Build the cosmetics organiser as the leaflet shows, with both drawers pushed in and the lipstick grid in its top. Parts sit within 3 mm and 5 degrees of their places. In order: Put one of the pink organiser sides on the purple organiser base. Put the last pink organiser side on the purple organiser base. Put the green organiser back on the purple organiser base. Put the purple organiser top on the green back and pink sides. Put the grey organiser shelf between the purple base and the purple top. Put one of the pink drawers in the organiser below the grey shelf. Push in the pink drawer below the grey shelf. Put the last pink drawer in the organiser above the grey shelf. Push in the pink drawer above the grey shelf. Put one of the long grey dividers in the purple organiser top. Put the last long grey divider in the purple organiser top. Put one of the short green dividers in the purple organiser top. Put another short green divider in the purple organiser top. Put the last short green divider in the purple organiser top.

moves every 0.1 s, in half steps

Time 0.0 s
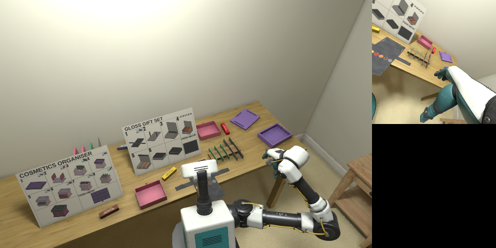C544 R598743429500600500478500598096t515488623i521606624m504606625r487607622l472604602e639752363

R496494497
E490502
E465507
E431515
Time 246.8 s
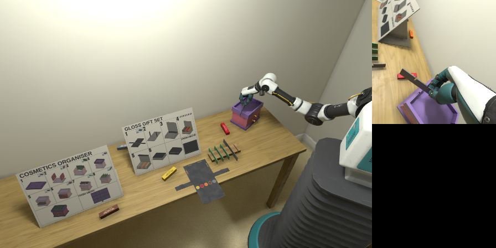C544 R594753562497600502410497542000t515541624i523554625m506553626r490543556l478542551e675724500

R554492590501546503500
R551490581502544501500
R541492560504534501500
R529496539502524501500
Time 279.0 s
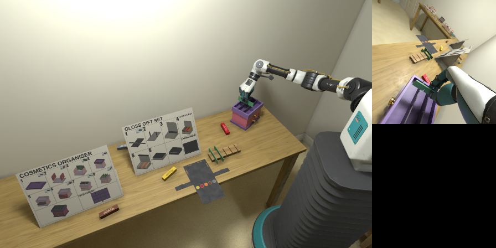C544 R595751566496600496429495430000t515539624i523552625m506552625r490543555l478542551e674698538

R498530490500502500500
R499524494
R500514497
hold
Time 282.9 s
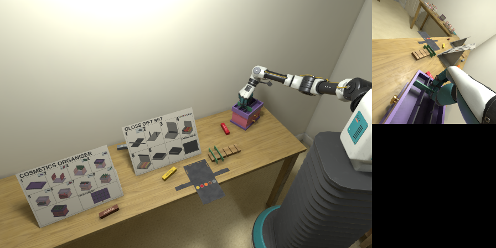C544 R596762566497600497428495430000t514539624i523552625m506552625r490543555l478542551e671703535

hold
R501498496
R501498496
R501498496
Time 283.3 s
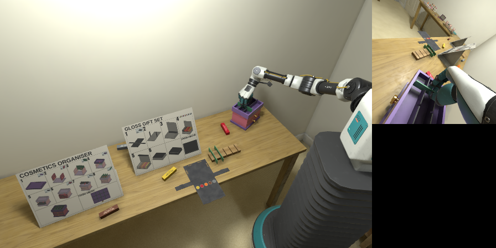C544 R596763566497600497428495430000t514539624i523552625m506552625r490543555l478542551e671704535

R501498496
hold
hold
hold
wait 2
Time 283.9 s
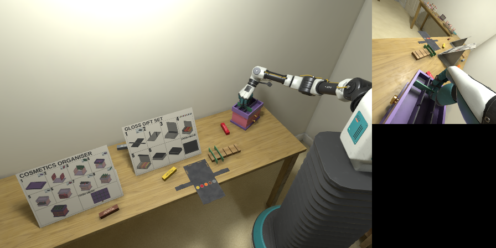C544 R595763566497600497428495430000t514539624i523552625m506552625r490543555l478542551e671704535

R502500497
R502502497
R501504496
R501504496
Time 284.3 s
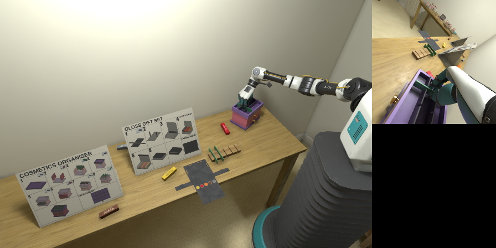C544 R596764566497600497428495430000t514539624i523552625m506552625r490543555l478542551e671704534

R503506497
hold
R503500497
hold
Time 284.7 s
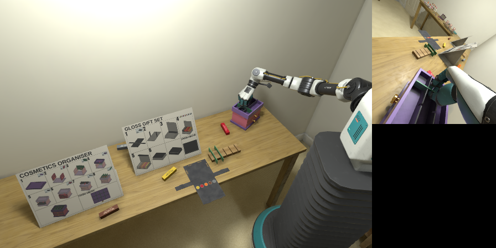C544 R596765566497600497428495430000t514539624i523552625m506552625r490543555l478542551e670705534

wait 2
Rt501509497i499496498m500496498
R503498497t500501500i500499500m500499500
Rt500498500i500502500m500502500
R501492498t500496500i500504500m500504500
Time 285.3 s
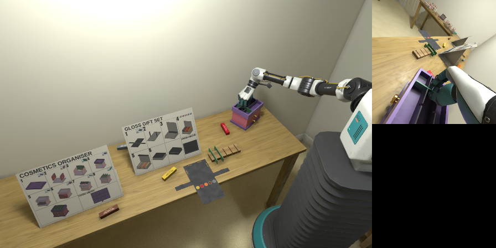C544 R596766566497600497428495430001t514538625i524553626m506553626r490543555l478542551e670705534

R501474498t500493499i501509500m500508499r500499502l500499501
R498454493500502500500t501494500i500508500m500507500r501496504l501498505
R481450467500506500500t501498500i500505500r500499505l500499503
R459456439501508498500i500501500r500499503l501498503
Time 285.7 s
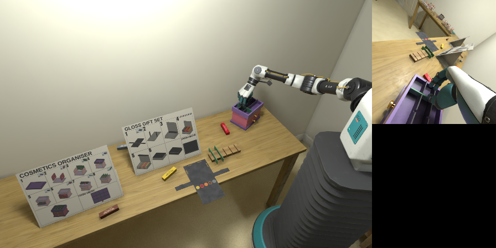C544 R593758562497600497427496432015t515532624i524562625m506561625r490541560l478540555e673703536

R445470418501510498500r500501504l501498503
R439484407501514498500r500500504
R438500404501514498500
R439510403501514498500r500500502l500500501
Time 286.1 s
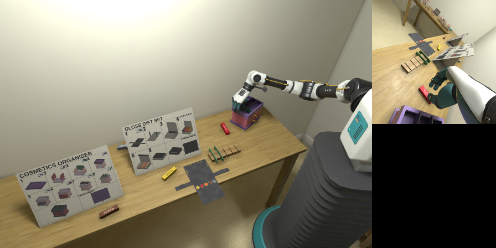C544 R580756544498600498421498439014t515532624i524561625m506561625r490541564l479538558e672710531

R439518403500514500500r500500502l500500501
R441524407500514500500
R440528408503514500500r500499501l500501501
R440530406503514500500
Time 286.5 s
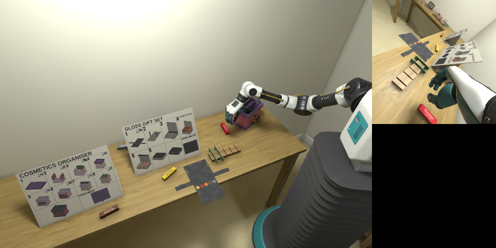C544 R568762525499600499415499448014t515532624i524561625m506561625r490540566l478539559e663723516

R443534408503514500500
R446538411503514500500
R446546411501514498500
R448550415501512498500
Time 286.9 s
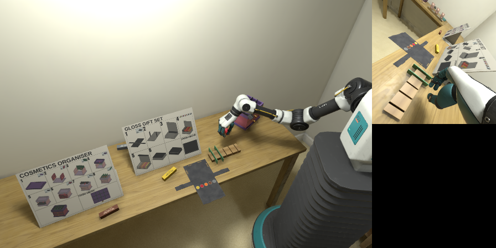C544 R556771507500600499410500456014t515532624i524561625m506561625r490540566l478539559e652731496

R453556421501512498500
R461554433503510500500
R470542451502508501500
R482526468
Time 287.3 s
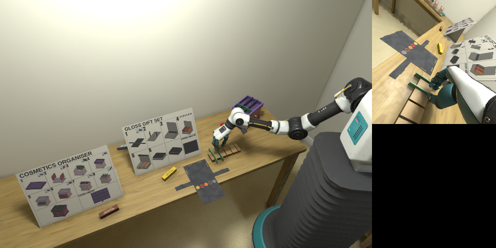C544 R548782495501600500407501462014t515532624i524561625m506561625r490540566l478539559e644732481

R493512484502502501500
hold
hold
hold
hold
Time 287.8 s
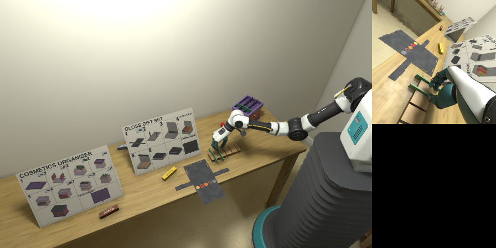C544 R547783494501600501407501463014t515532624i524561625m506561625r490540566l478539559e644732479

R501518496499500502500
R501538496
R502546494499498502500
R501540496
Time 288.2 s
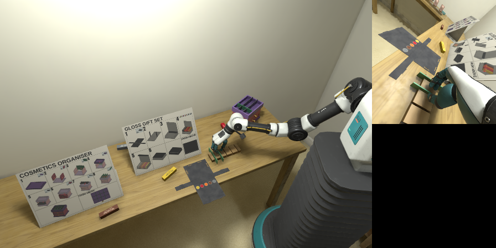C544 R547790493500600500407500462014t515532624i524561625m506561625r490540566l478539559e643732479

R503524497
hold
hold
hold
Rt500504500i500495500m500495500
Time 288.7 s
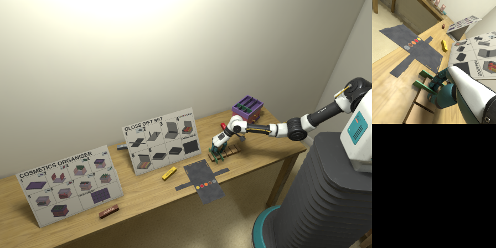C544 R547793493500600500408499462014t515532624i524561625m506561625r490540566l478539559e643732479

R501498498
Rt500504500i500495500m500495500
Rt500504500i500495500m500495500
Ri500495500m500495500
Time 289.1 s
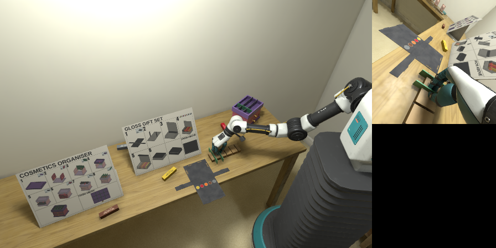C544 R547793493500600500408499462003t515537624i524555626m506555625r490540566l478539559e643731479

Rt500504500i500495500m500495500
Rt500503499i499498499m500499499
Rt501510496i498496498m500497497r500500498l501500499
R501496498t502516494i498494497m500494496r500500497l501500497
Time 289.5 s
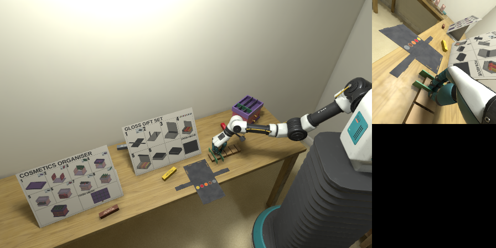C544 R547793493500600500408499462000t515538625i524553626m506553626r490540566l478539559e643731479

R501492498t502516494i498493497m499493496r500500497
R501480498i498492496m499492496r500500497l501500497
R503466497r500500497
R503458497i498492497r500500497l500501498
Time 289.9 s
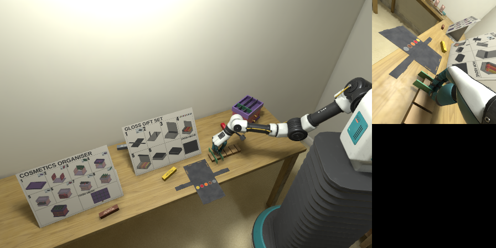C544 R547790493499600500408499462000t515540624i523553625m506553625r490540561l479539555e643732479

R501458498r500500497l500500498
R501468498
Rt501515494m500493497r500501497l500501498
hold
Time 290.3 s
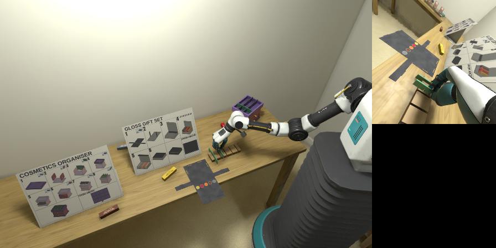C544 R547784493499600500408499462000t515540624i523553625m506553625r491540559l479539553e644732479

R501496498
Rr499501499l500501499
R503492500
R512482514500498500500
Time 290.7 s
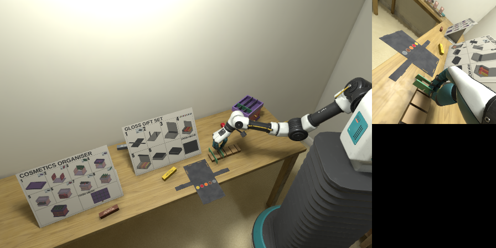C544 R547784493499600500408499462000t515540624i523553625m507553625r490541557l478541551e644732479

R524470534500496500500r500502499
R536456554499492502500
R544446566499490502500
R550438578499488502500
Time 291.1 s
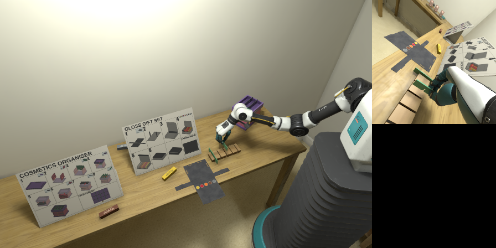C544 R553776503499600499409498458000t515540624i523553625m507553625r490543556l478541551e650732489

R552438582499488502500
R554440587499486502500
R557446586498486499500
R559450586498486499500
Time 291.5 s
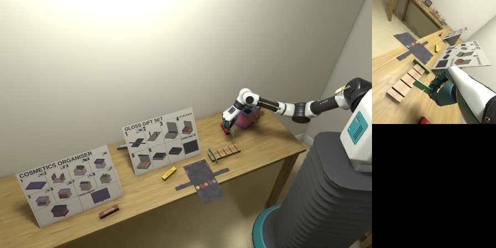C544 R564765521498600499414498449000t515540624i523553625m507553625r490543556l478541551e659727509

R562452586498486499500
R564454590498486499500
R563458591497486500500
R563464591497486500500
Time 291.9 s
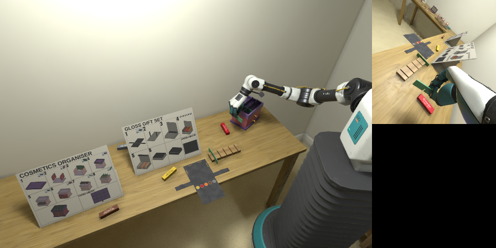C544 R577757540498600497419497441000t515540624i523553625m507553625r490543556l478541551e669714527

R566466594499488502500
R567472595500488500500
R567478595499488502500
R566484587499490502500
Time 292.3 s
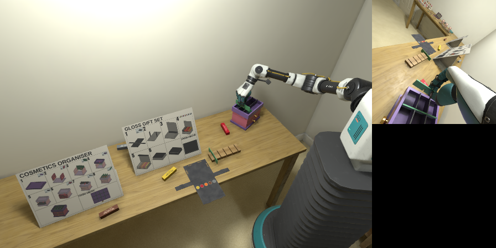C544 R591751560498600496425496434000t515540624i523553625m507553625r490543556l478541551e675701537

R564490577500490503500
R553494558
R537496537499494502500
R520496516
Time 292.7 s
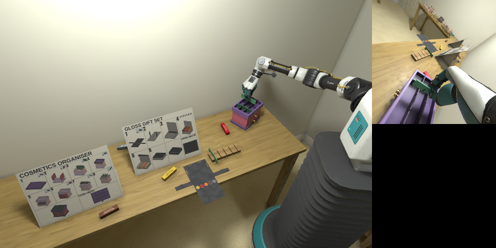C544 R601750573496600496429494430000t515540624i523553625m507553625r490543556l478541551e676695540

hold
Ri499492497m499492496
hold
hold
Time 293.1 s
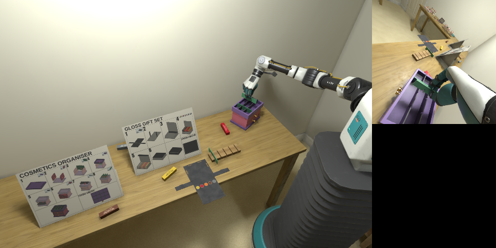C544 R602750574496600495429494430000t515540624i524553625m507553625r490543556l478541551e675695540

R503512493
R505528491499498504500
R505532491
R502524491499498502500
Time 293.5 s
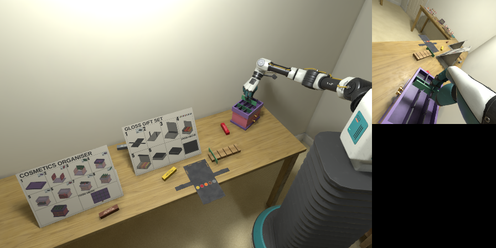C544 R602755573494600495430492429000t515540624i524553625m507553625r490543556l478541551e675697539

R501512493
hold
hold
R502496497
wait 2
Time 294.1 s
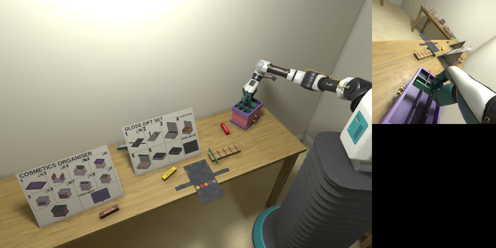C544 R602757573495600494430492429000t515540624i524553625m507553625r490543556l478541551e674698538

hold
R501496498499502502500
R503496503499504504500
hold
R504494498
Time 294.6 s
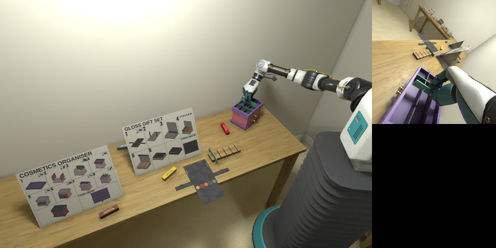C544 R602757573493600494429491430000t515540624i524553625m507553625r490543556l478541551e675697539

R502498497
R503500497
R501504496498500499500
R500504497495500496500
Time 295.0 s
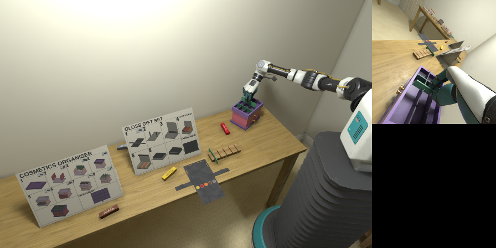C544 R603758574493600494429490430000t515540624i524553625m507553625r490543556l478541551e674698538

R500502497494500495500
R501502496
R502502494
R501500496
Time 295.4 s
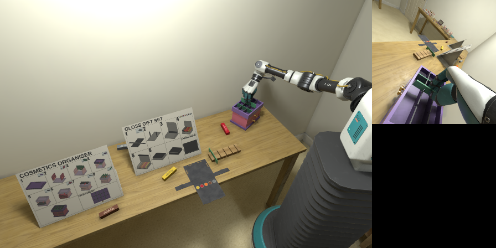C544 R602760574495599491429490430000t515540624i524553625m507553625r490543556l478541551e669699537

hold
R501500496502500501500
R504502495503500503500
R505504494506500505500
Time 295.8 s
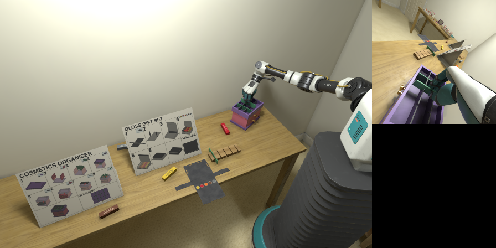C544 R602761574494599491429490430000t515540624i524553625m507553625r490543556l478541551e669699537

hold
R504498495
hold
hold
Rt502514495i498493498
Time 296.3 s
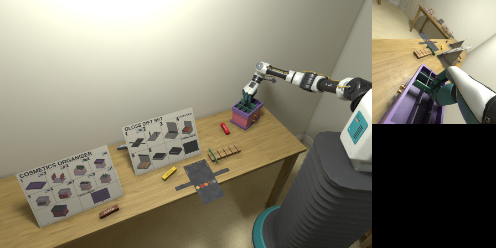C544 R603761573493600494429490430000t515540624i524553625m507553625r490543556l478541551e672699537

hold
R502496494
hold
hold
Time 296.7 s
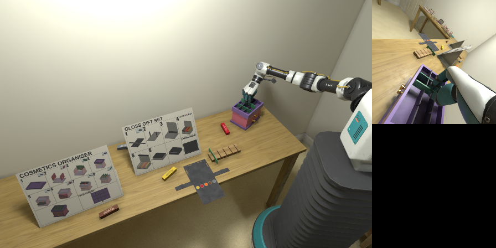C544 R603761573493600493429490430000t516540624i524553626m507553625r490543556l478541551e673699537

hold
hold
R502498497
hold
R503500497
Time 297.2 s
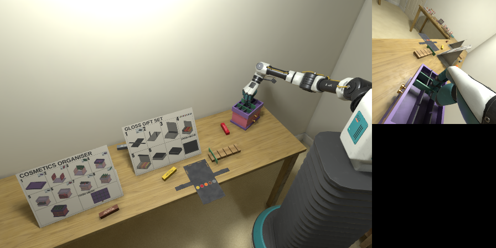C544 R603762573493600493429490430000t516540624i524553626m507553625r490543556l478541551e672699537

hold
R504498498
hold
R504498498
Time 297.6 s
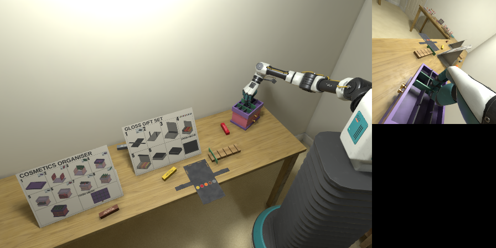C544 R603762574493600493429490430000t516540624i524553626m507553625r490543556l478541551e672700537

R504498498
R504498498
hold
R503498497
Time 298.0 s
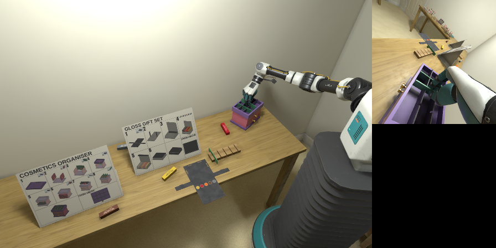C544 R603762574493600493429490430000t516540624i524553626m507553625r490543556l478541551e672700537

R501498496
hold
hold
hold
R501496496
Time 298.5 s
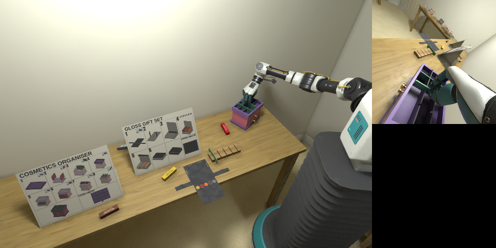C544 R603762574493600493429490430000t516540624i524553626m507553625r490543556l478541551e672700537

R501496496500498500500
hold
R501496496502504501500
R499496494502504501500
